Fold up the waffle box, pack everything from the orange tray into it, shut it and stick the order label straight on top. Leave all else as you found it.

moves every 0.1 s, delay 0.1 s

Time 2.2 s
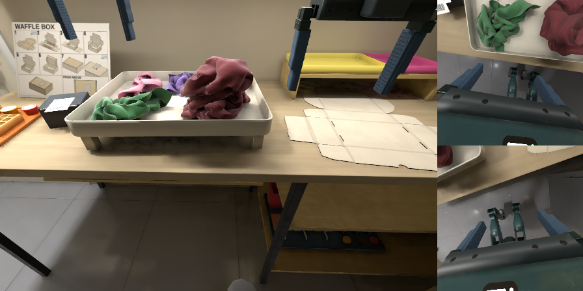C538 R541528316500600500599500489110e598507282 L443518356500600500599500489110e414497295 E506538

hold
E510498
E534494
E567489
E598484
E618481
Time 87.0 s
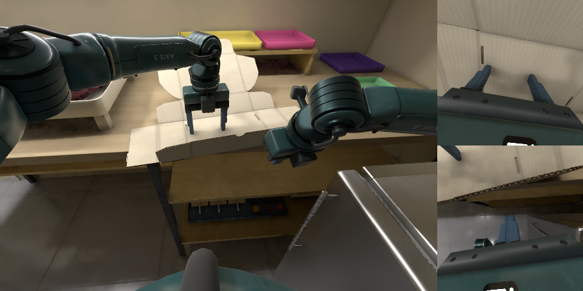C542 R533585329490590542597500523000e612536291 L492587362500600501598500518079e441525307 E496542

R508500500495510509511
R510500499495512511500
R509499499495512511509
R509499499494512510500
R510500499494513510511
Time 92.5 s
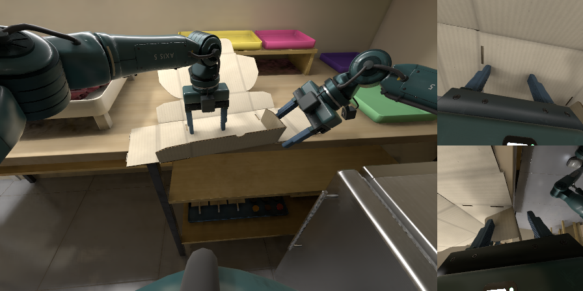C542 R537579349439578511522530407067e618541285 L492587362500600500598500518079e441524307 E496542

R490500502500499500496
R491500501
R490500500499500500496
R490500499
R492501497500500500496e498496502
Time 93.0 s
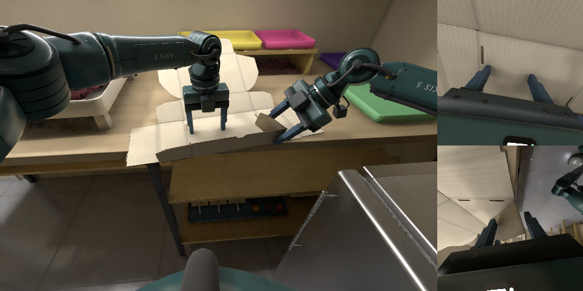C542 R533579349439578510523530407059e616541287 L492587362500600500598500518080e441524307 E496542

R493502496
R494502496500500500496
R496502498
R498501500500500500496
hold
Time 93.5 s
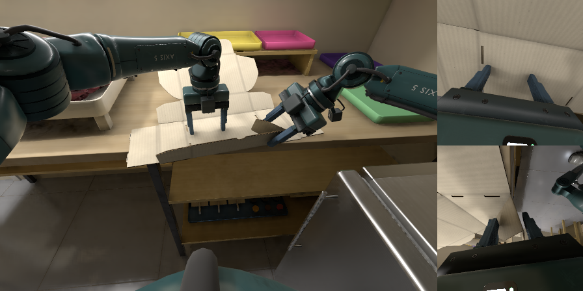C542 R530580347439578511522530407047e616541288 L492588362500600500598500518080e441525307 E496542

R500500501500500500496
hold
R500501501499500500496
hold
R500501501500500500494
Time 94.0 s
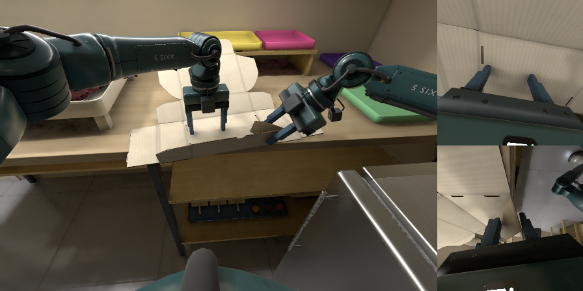C542 R530580347439578510522530407040e616541288 L492588362500600500598500518080e441525307 E496542

hold
R500501501500500500494
hold
R500501501500500500497
hold
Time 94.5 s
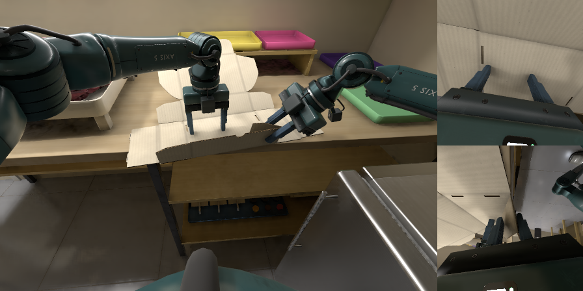C542 R530580347439578511522530407026e616541288 L492588362500600500598500518080e441525307 E496542

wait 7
R500501500500500500494
R501501499
R501502497
R501502497500500500494
hold
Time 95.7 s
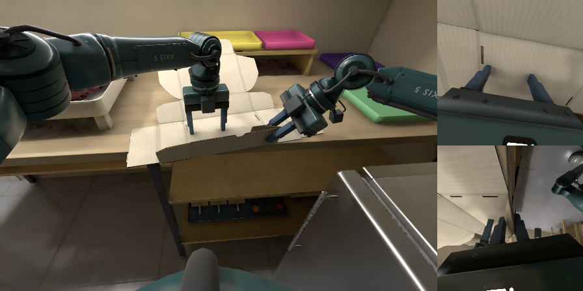C542 R530580345439578511522530407014e617541286 L492588362500600500598500518080e441525307 E496542

R500501500499500500495
hold
hold
R497500503500500500517
R495500504500500500524
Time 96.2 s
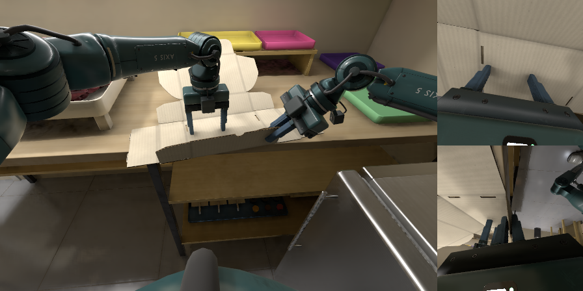C542 R530580345439578510522529407009e617541286 L492588362500600501598500518080e441525307 E496542

R496499505
R501500505500500500521
R505500506
R507500506500500500509
R507500505
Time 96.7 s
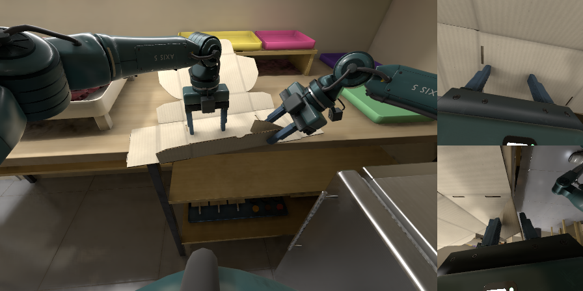C542 R531579348439578511522530407046e616541287 L492588362500600500598500518080e441525307 E496542

R507501505500500500510
R508501504
R509501502500500500511
R510502500
R510502500499500499510
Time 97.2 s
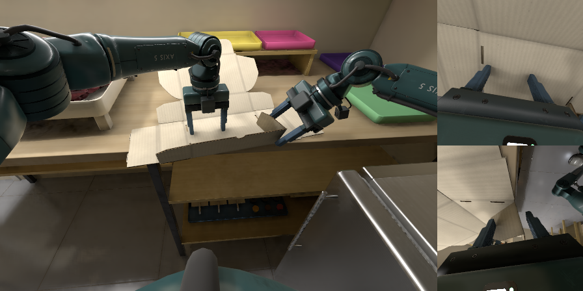C542 R536579349438578511522530407066e617541286 L492588362500600500598500518080e441525307 E496542

R509502499
R509502499500500500500
R509502500
R509501501
R510501501
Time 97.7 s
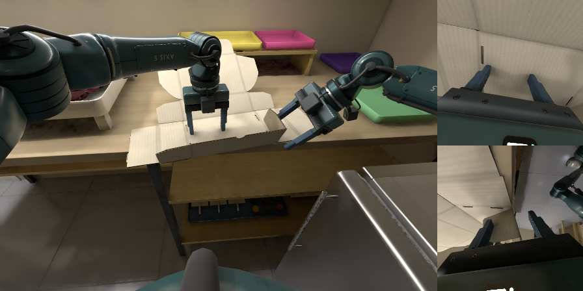C542 R541580348439578511522530407075e619542283 L492588362500600500598500518080e441525307 E496542

R510502501
R509502500
R509502499
R509502498
R508503498
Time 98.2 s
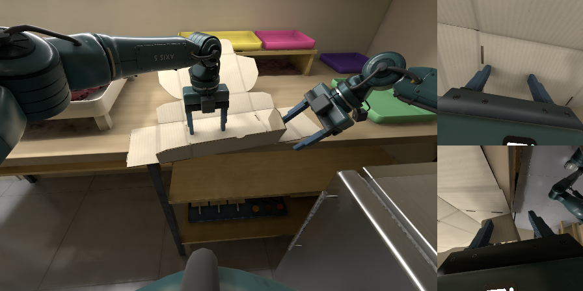C542 R546580348439578511522530407075e622542280 L492588362500600500598500518080e441525307 E496542

R505502499
hold
hold
hold
R504497509495502501489
R508493517491504502478
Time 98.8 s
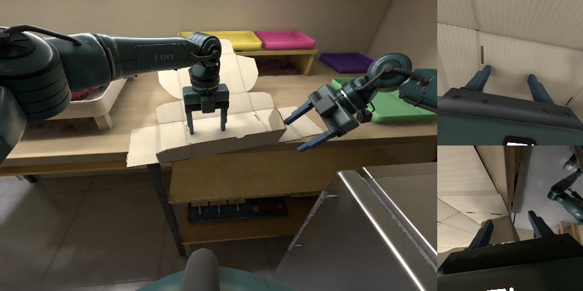C542 R548580348438578509521527406072e621542280 L492588362500600501598500518080e441525307 E496542

R510491521490505502500
R510491521490505502479
R510491520489505503500
R510491520489505503485e485494516
R510491520490505502500
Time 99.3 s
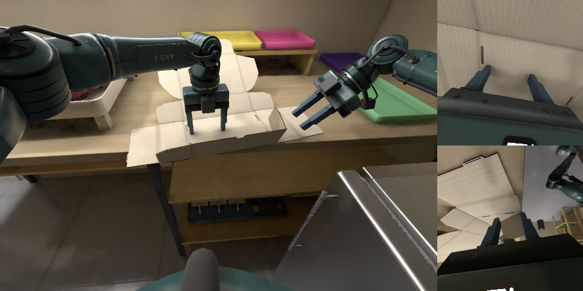C542 R554575359435576499511509401033e615540289 L492587362500600500598500518080e441525307 E496542

R509492521491505501493
R504497523499505502500
R500501526507504502495
R499504527511504502500
R498504528512504502496
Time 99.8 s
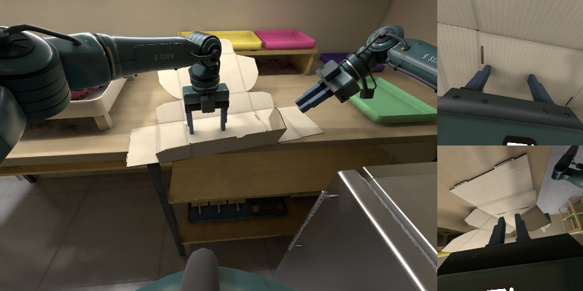C542 R556573372432573506503511401021e609540295 L492587362500600500598500518080e441525307 E496542

R498504528512504502500
R497503527511504502496
R498504527511504501500
R498504527512504501496
R498504528512504502500
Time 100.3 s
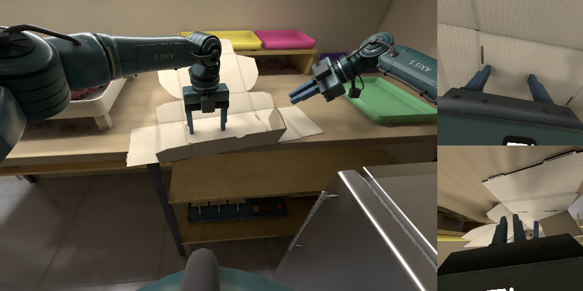C542 R555574386431567527495532406008e606543298 L492587362500600500598500518080e441525307 E496542

R498504528511504502500
R497504527511504502500
R498504527511504502492
R498504527511503502500
R498504526511503502500
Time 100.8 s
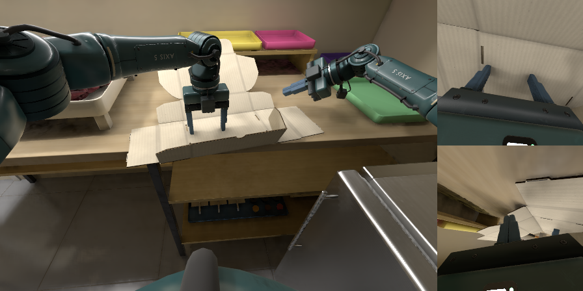C542 R554576399431558543488549414000e601547301 L492587362500600500598500518080e441525307 E496542

R497509518507503501500
R496513509
R496515506
R495515505
R494510502
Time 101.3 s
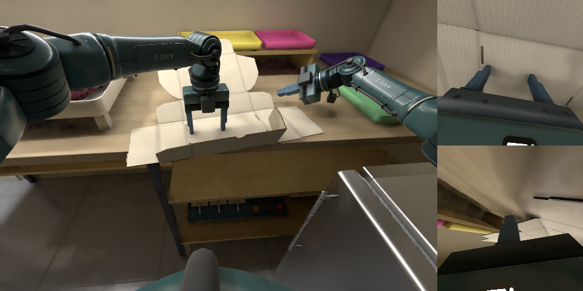C542 R552581406432553550485556419000e596551304 L492587362500600500598500518080e441525307 E496542

R492505500
R491503499
R490503499
R491503499
R492503498
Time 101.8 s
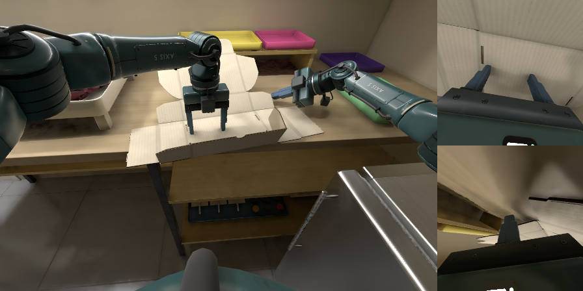C542 R548583406432553550485556419000e595553304 L492587362500600500598500518080e441525307 E496542

R495503499e502497500
hold
hold
hold
R499498497
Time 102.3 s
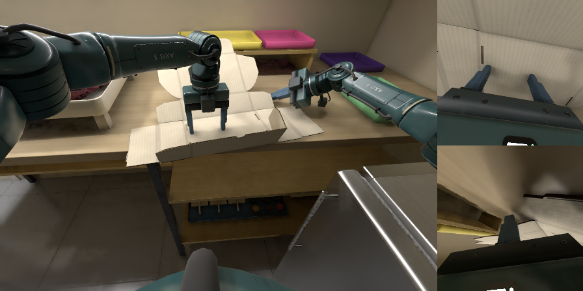C542 R546584405432553550485556419000e596552304 L492587362500600500598500518080e441524307 E496542

R498496493
R496494490500500499500
R494493489499500499500
R493492489499500499500
R491492488499499499500
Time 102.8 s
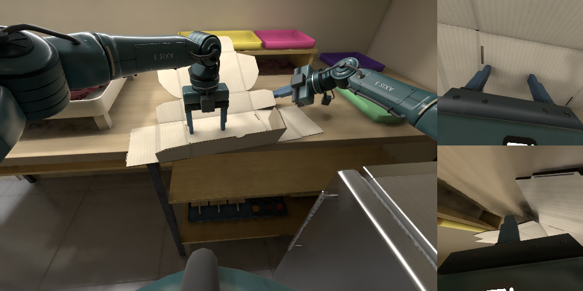C542 R546579401433554551484557419000e602549300 L492587362500600500598500518080e441525307 E496542

R488492487499498499500
R487492488499497499500
R488493487499496498500
R487494485499495498500
R489495488499494499500
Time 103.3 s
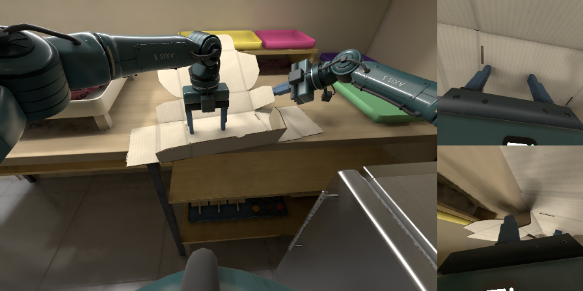C542 R541574394432556548489556418000e605546298 L492587362500600500598500518080e441525307 E496542

R491495492500495499500
R492495494500495499500
R491495494500495499500
R489496495500495499500
R487498495500495499500
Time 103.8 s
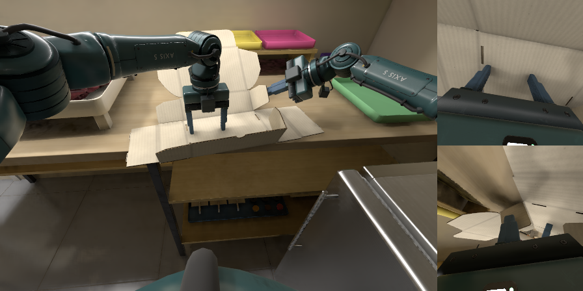C542 R535571389429558540500557418000e605544299 L492587362500600500598500518080e441524307 E496542

R487500496500495499500
R486501495500495499500
R485503496499495499500
R485505497499495499500
R486507498500496498500
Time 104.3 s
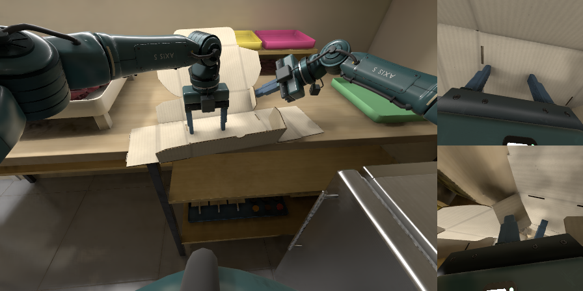C542 R527572386427560533509556418000e601544301 L492587362500600500598500518080e441524307 E496542

R486509498500496498500
R487510500
R488511502500500499500
R490511503500501498500
R491510504500501498500
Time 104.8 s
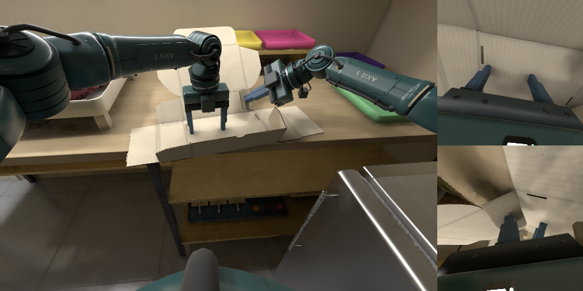C542 R520576386428562531513556418000e597545304 L492587362500600500598500518080e441525307 E496542

R493509506
R494509505500501499500
R496509505500501498500
R497508505500501498500
R498506504
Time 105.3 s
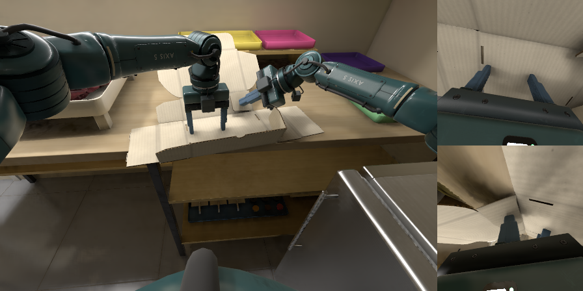C542 R518580388430564533513556418000e594546306 L492587362500600500598500518080e441525307 E496542

hold
hold
hold
R500502501
R499503502
R499504502
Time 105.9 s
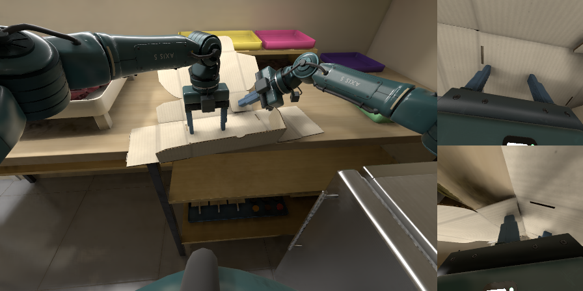C542 R517581389430564533513556418000e594546306 L492587362500600500598500518080e441525307 E496542

R499503502
R499503502
R499502501
R501499499
R502496497500500501500
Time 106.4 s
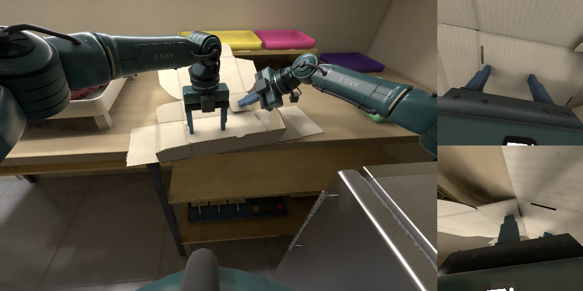C542 R517581389430564533513556418000e594547306 L492587362500600500598500518080e441525307 E496542

R504493496500499501500
R505492496500499502500
R506491496499499502500
R508490496499499502500
R511489498500499502500e508493496
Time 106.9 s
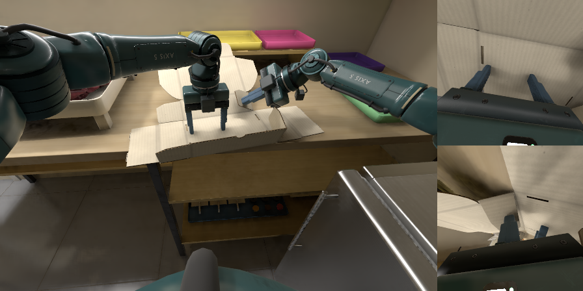C542 R521576386428562532512556418000e598546304 L492587362500600500598500518080e441525307 E496542

R513490500500499502500
R516491502499501502500
R517492504499504502500
R518495506500506501500
R517498507500506501500
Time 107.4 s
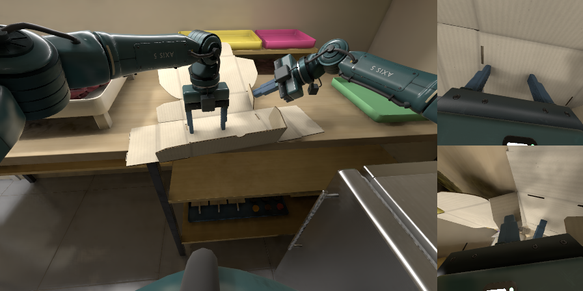C542 R528571386427559534508556418000e601543301 L492587362500600500598500518080e441524307 E496542

R517501509500506502500
R516503510500506502500
R515505512499506501500
R513506512499506501500
R508505508500504501500
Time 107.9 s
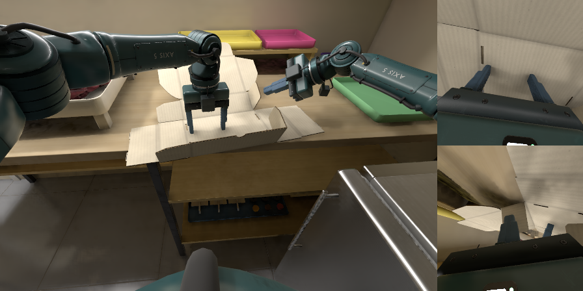C542 R538572392430557542496556417000e604544299 L492587362500600500598500518080e441524307 E496542

hold
hold
hold
R501496496493498498514
R503491491487496496500
R503489489485496495500
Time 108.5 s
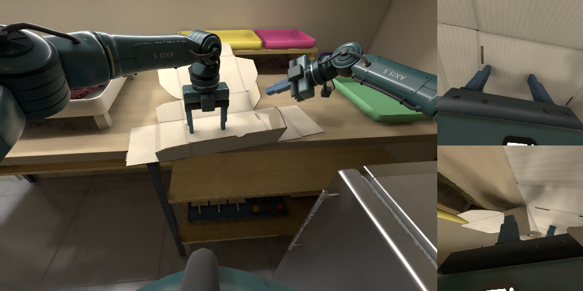C542 R539571391431561538497551414006e603542300 L492587362500600500598500518080e441524307 E496542

R503490488484496495511
R504489488484495495500
R504489488484495495507
R504490488484496495500
R504490489484496496507
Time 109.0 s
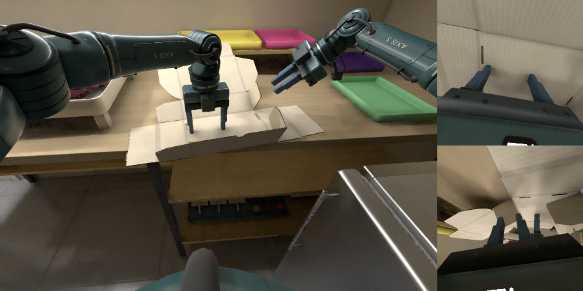C542 R541564384435575513508523403028e594534306 L492587362500600500598500518080e441524307 E496542

R504490489484495496500
R503490487485495495506
R497493482491496495500
R493497476498497495507
R491500472501497495500
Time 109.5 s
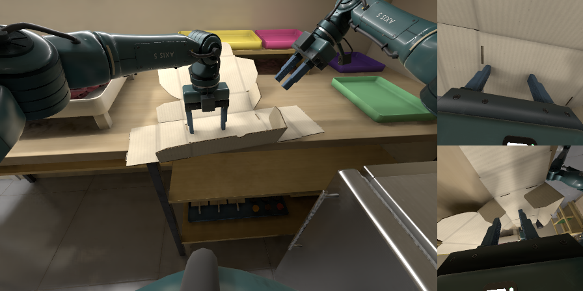C542 R542559377440580490516500401041e586530309 L492587361500600500598500518080e441524307 E496542

R490500471501497496507
R489501471500497496500e521494487
R489500472500497496506
R489499473501497496500
R490500474501497496500
